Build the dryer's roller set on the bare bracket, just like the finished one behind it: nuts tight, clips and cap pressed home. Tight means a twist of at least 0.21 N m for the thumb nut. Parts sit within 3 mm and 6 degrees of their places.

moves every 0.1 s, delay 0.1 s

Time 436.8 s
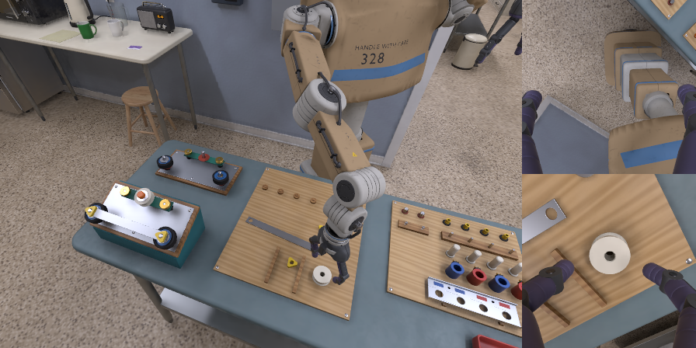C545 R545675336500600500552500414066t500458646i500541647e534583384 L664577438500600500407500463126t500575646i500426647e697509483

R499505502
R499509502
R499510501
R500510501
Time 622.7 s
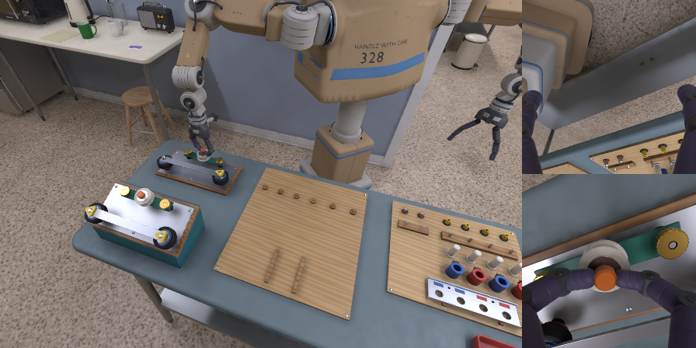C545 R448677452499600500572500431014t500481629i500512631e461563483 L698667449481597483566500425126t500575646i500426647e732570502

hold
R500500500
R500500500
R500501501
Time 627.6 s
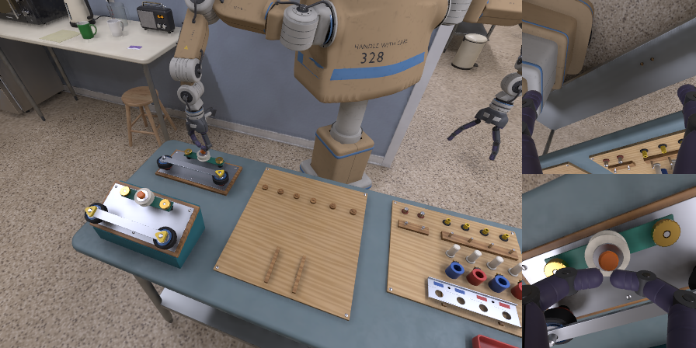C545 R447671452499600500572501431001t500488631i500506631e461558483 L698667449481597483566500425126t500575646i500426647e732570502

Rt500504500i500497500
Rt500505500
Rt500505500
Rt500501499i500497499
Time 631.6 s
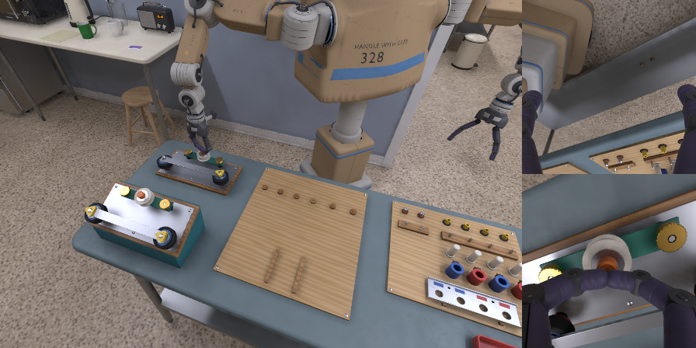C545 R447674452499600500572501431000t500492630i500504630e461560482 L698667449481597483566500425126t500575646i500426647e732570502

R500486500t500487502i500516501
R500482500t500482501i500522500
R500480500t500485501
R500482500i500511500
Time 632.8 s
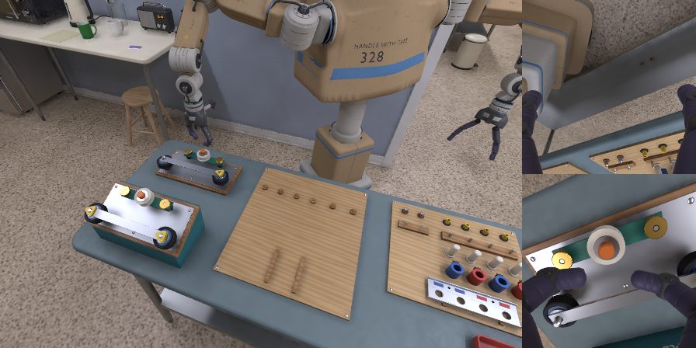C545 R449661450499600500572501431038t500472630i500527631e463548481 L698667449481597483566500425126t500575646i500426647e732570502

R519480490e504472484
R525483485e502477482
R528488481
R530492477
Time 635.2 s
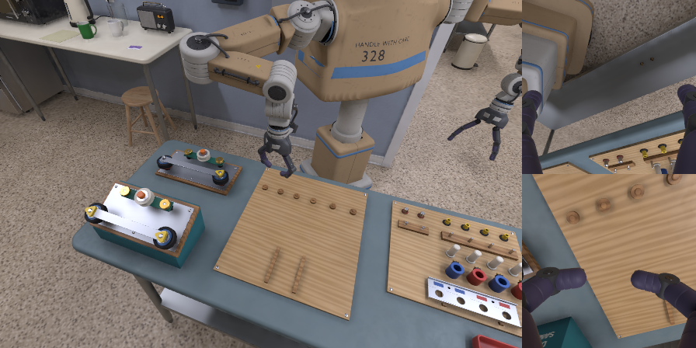C545 R514654403499600500572501431038t500472630i500527631e467571417 L698667449481597483566500425126t500575646i500426647e732570502

hold
B499499500
B496498501
B492495503
B487492504
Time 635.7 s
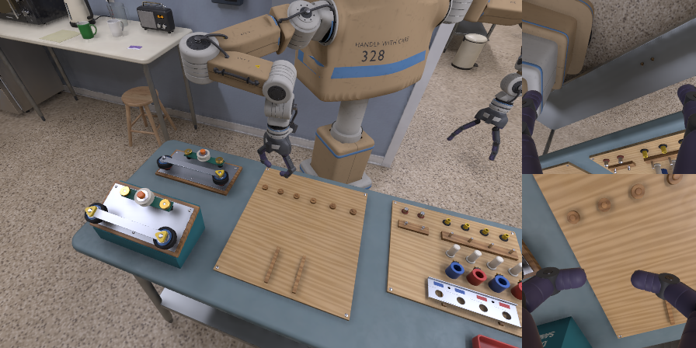C545 R513654404499600500572501431038t500472630i500527631e465571418 L697667450481597483566500425126t500575646i500426647e730570504

B482489506
B477486507
B473483508
B468480510
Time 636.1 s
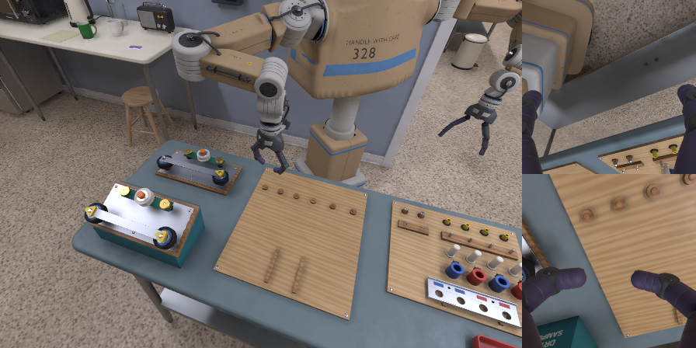C545 R505654410499600500574501432038t500472630i500527631e457571422 L688667459481597483568500426126t500575646i500426647e720570514

B465479511
B461477512
B457473514
B455471515
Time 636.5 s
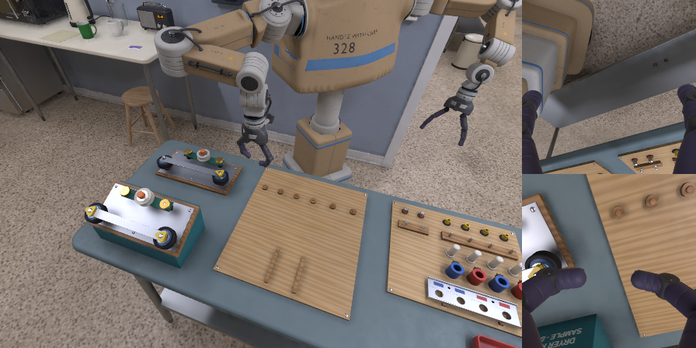C545 R494654417499600500576501435038t500472630i500527631e444571429 L675667473482597482570500429126t500575646i500426647e703570530

B451470515
B449469516
B446466517
B445465517
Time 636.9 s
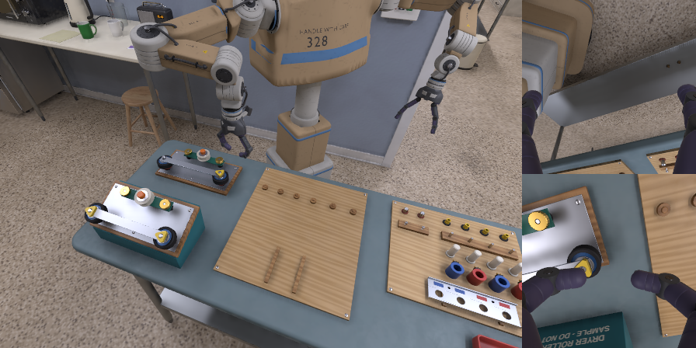C545 R474654429499600500579501439038t500472630i500527631e426571437 L652667494483597481574500433126t500575646i500426647e680570551

B443464518
B443465518
B441463519
B441463519
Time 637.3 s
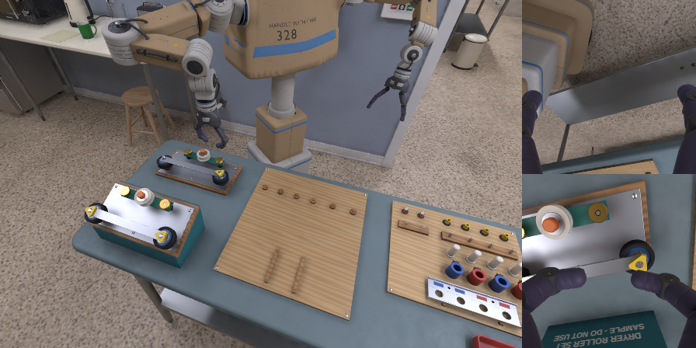C545 R456654438499600500582501443038t500472630i500527631e404571445 L631667513484597480577500436126t500575646i500426647e651570574

B443464518
B442464518
B444465518
B445465518
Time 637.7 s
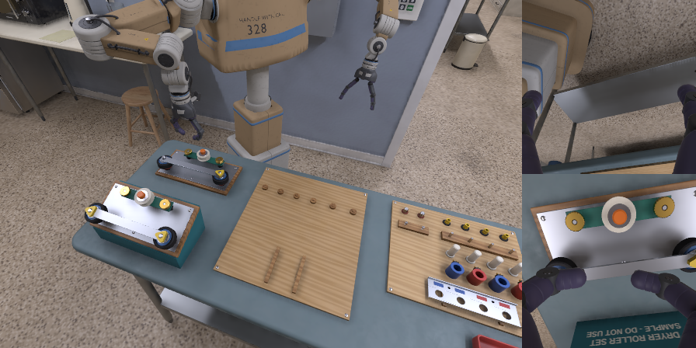C545 R432654450499600500586501448038t500472630i500527631e383571452 L601667535485597479581500441126t500575646i500426647e622570594

B447467517
B448468516
B452470515
B454471515
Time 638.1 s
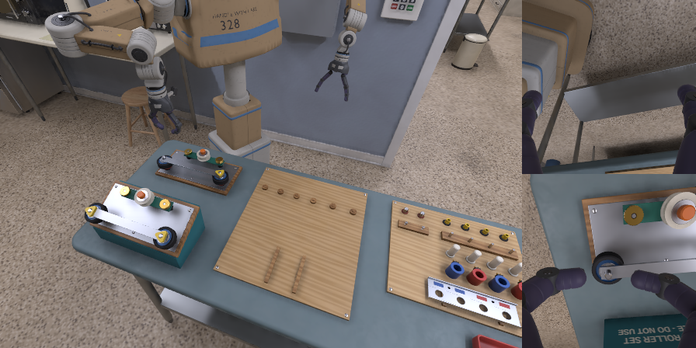C545 R414654456499600500588501452038t500472630i500527631e363571457 L580667549486597479584500445126t500575646i500426647e595570611

B457473513
B460475512
B464478512
B468480510
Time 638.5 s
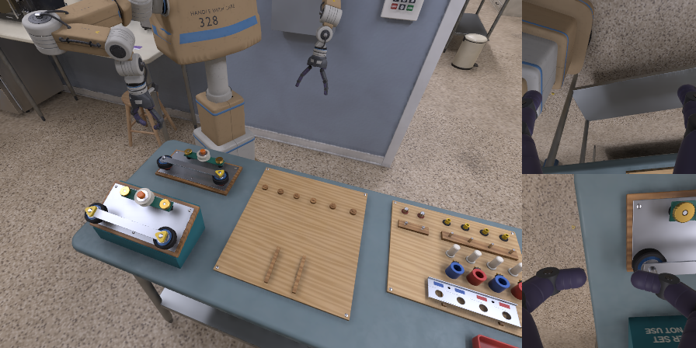C545 R396654462499600500590500456038t500472630i500527631e347571461 L557667562487597478586500449126t500575646i500426647e573570623

B473483508
B477486507
B481489506
B487492505
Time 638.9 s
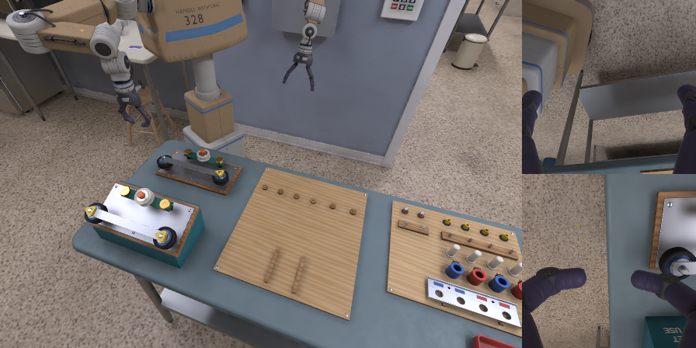C545 R387654465500600500591500458038t500472630i500527631e338571463 L546667569488597478587500451126t500575646i500426647e560570630

B491494503
B496497501
B498497501
B495493503
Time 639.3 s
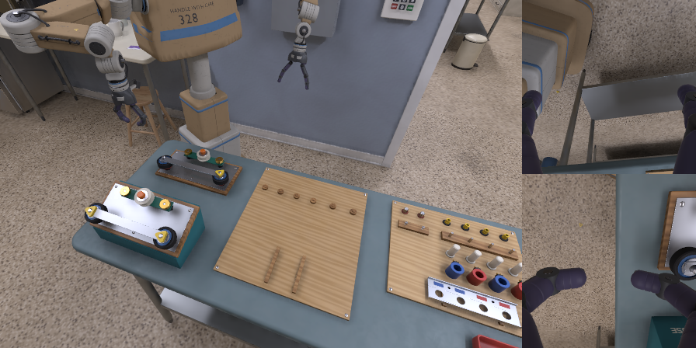C545 R385654466499600500591500459038t500472630i500527631e336571463 L543667570488597478587500451126t500575646i500426647e557570632

B492487505
B488481506
B484474508
B481468510
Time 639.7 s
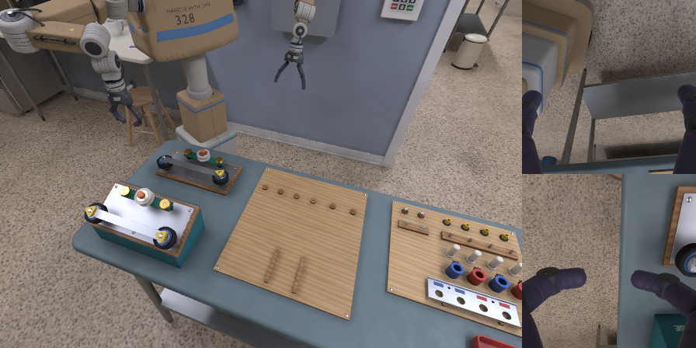C545 R377653464499600500592501461038t500472630i500527631e327571460 L533667571488597477588500453126t500575646i500426647e545570633

B479464512
B476460513
B473456514
B472454515
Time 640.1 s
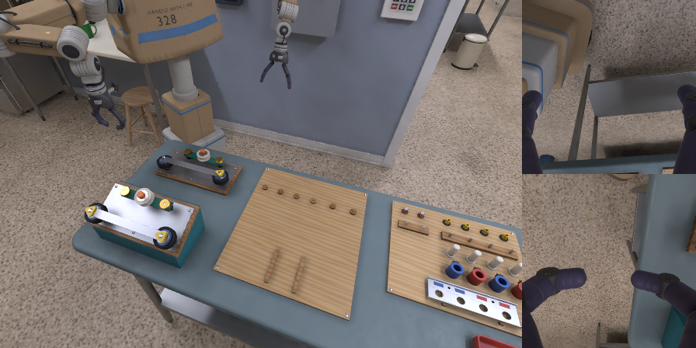C545 R364654459499600500593501464038t500472630i500527631e312571452 L516667571489597477590500456126t500575646i500426647e523570634

B471452516
B470451516
B472453515
B472453515
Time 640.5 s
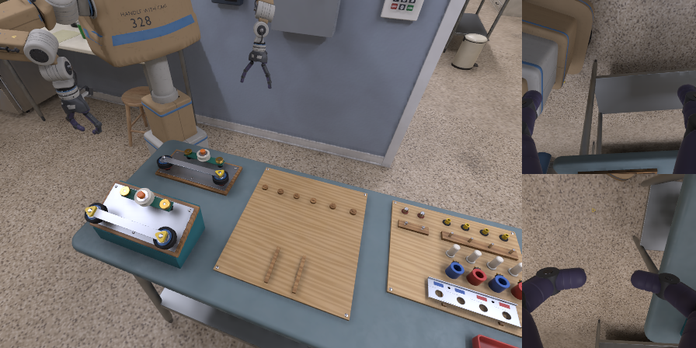C545 R344654451499600500595500468038t500472630i500527631e294571442 L491667571490597477592500460126t500575646i500426647e496570633

B473455515
B475459514
B477463512
B480467510
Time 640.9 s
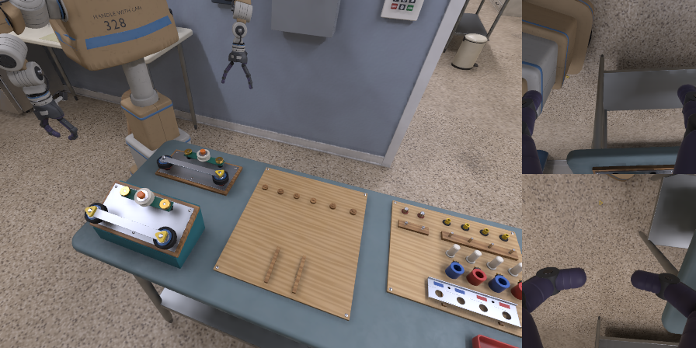C545 R326654442500600500596500473038t500472630i500527631e278571432 L467667569491597476594500465126t500575646i500426647e472570632

B484473509
B487479507
B490485505
B494491503
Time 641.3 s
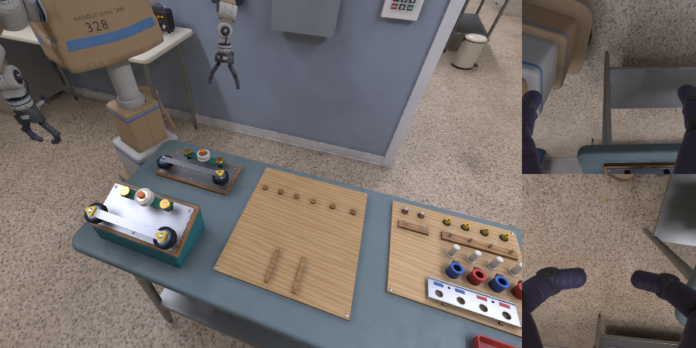C545 R318654438500600500597500475038t500472630i500527631e270571427 L456667568492597476594500467126t500575646i500426647e459570631

hold
hold
hold
hold
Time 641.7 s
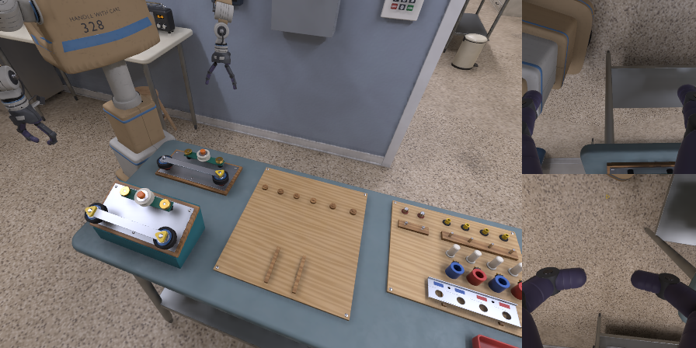C545 R317654438499600500597501475038t500472630i500527631e269571426 L455667568492597476594500467126t500575646i500426647e458570631

hold
hold
R499501501 L499501501
R500505501e502503499 L500505501e500510500
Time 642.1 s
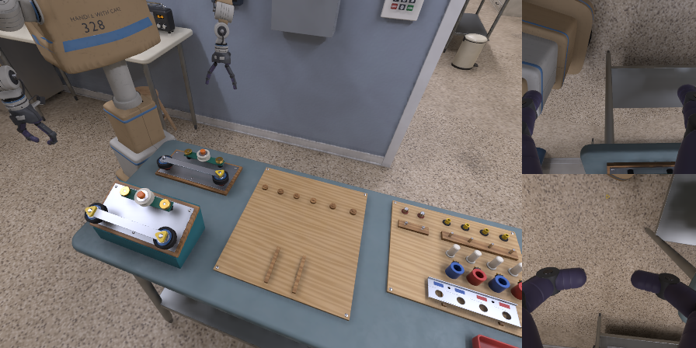C545 R317654438499600500597501475038t500472630i500527631e269571426 L455667568492597476594500467126t500575646i500426647e458570631

R500508501e502507499 L500508501e499516502
R499510500e501512499 L499511501e499517502
R499514501e500516500 L498514500e499519501
R499517501e501518500 L499516500e500521500
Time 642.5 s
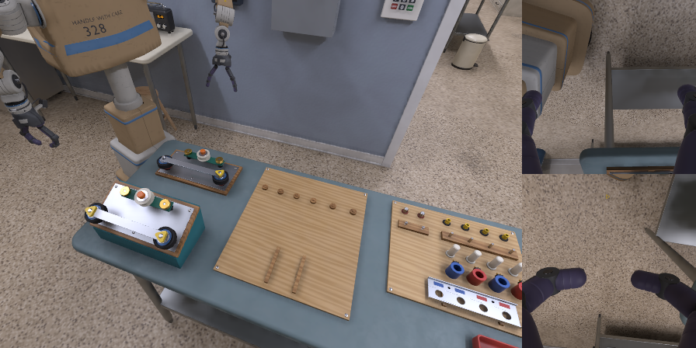C545 R317659438499600500597500475038t500472630i500527631e269576426 L455673568492597476594500467126t500575646i500426647e457578632

R499520501e501519499 L500519500e500523500
R499522500e501522499 L499522500e500526500
R499524500e501524500 L499525501e499528500
R499521501e501522500 L499522501e499524500
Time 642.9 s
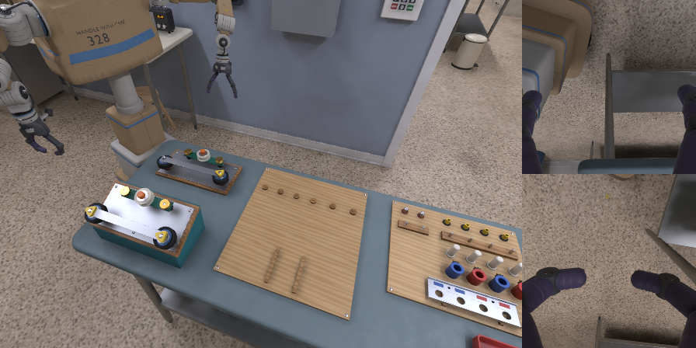C545 R317670438499600500597501475038t500472630i500527631e270585426 L455683568491597476594500467126t500575646i500426647e457589632

R500516501e501518499 L499516501e500519500
R500518501e501519499 L499517501e500521500
R499519500e501521499 L499519501e500523500
R499521500e501522500 L500521501e500524500
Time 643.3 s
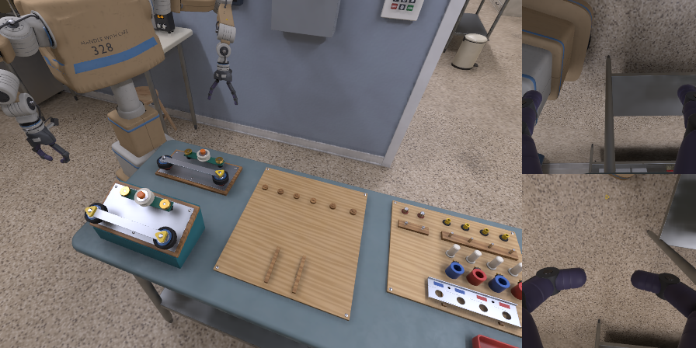C545 R317679438499600500597501475038t500472630i500527631e270594426 L455692568491597476594500467126t500575646i500426647e457598633

R499519501e501521500 L500519500e500523500
R499519501e501520499 L499519501e500522500
R499520501e501522499 L499520501e500523500
R499521501e501523499 L499521501e500524500
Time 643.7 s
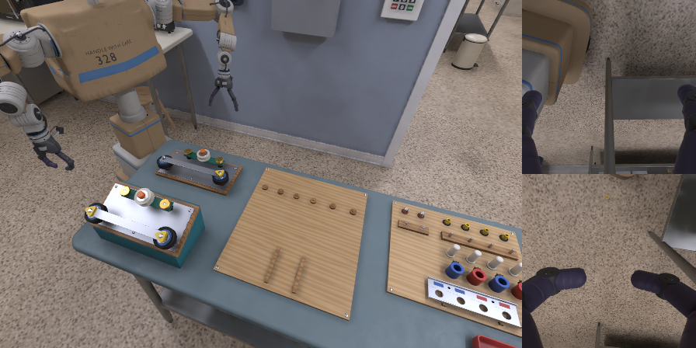C545 R317688438499600500597501475038t500472630i500527631e270603426 L455701568492597476594500467126t500575646i500426647e456608633

R499522501e501523499 L499522501e500525500
R500521500e501523499 L499521500e500524500
R499521500e501523499 L499522501e500525499
R499520501e501522500 L500520501e500524500
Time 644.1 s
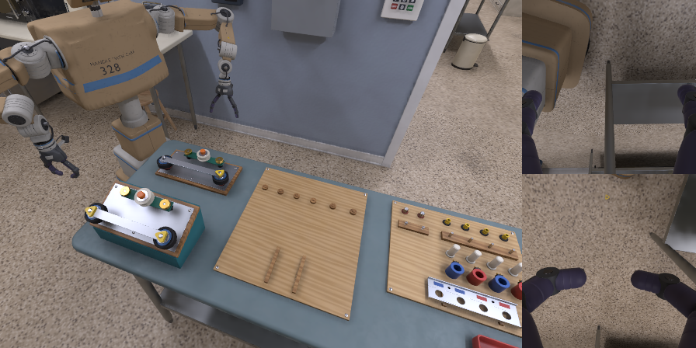C545 R317697438499600500597501475038t500472630i500527631e270613426 L455710568492597476594500467126t500575646i500426647e456619633

R499521501e501523499 L500520501e500524499
R499520501e501522499 L499519500e501523499
R499520501e501522499 L499520500e501523499
R499522501e501524499 L499522501e500525499
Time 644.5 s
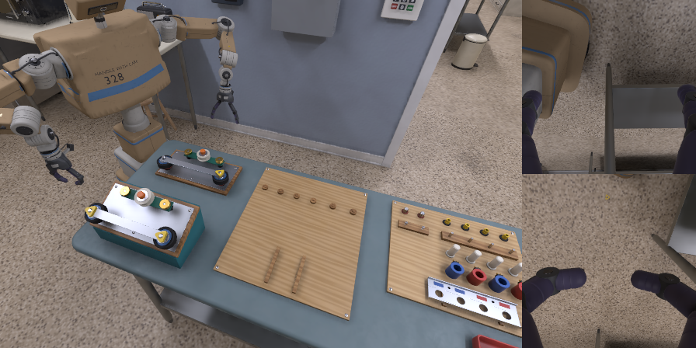C545 R317706438499600500597501475038t500472630i500527631e270623426 L455719568492597476594500467126t500575646i500426647e456629634

R500522500e501523499 L499522501e500525500
R500519500e501522499 L500520500e500523500
R499520501e501522499 L500520500e501523499
R499521501e501522499 L499521501e501524499
